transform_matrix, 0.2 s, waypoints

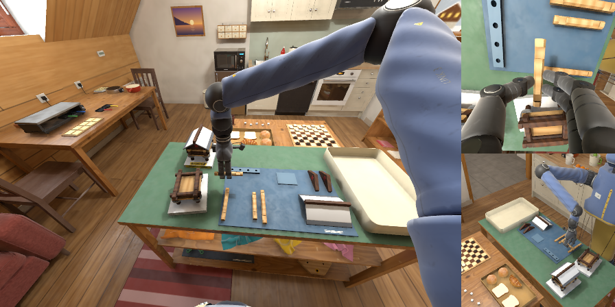R 632 23 946, -3 -3 -100, -100 1 3, 13, tips 0 -18 176, 15 17 178, -15 18 178. Base. Camera 142 -29 1479, 76 5 -65, 4 -100 -2
matrix: -0.008 -1.000 -0.030 0.632 -0.999 0.009 -0.030 0.023 0.031 0.030 -0.999 0.946; gripper: 0.013; thumb: 0.000 -0.018 0.176; index: 0.015 0.017 0.178; middle: -0.015 0.018 0.178
base: 0.000 0.000 0.000

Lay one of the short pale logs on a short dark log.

matrix: 0.027 -0.999 -0.042 0.607 -0.999 -0.027 -0.022 0.070 0.020 0.043 -0.999 0.955; gripper: 0.000; thumb: 0.000 -0.007 0.172; index: 0.015 0.009 0.175; middle: -0.015 0.010 0.175
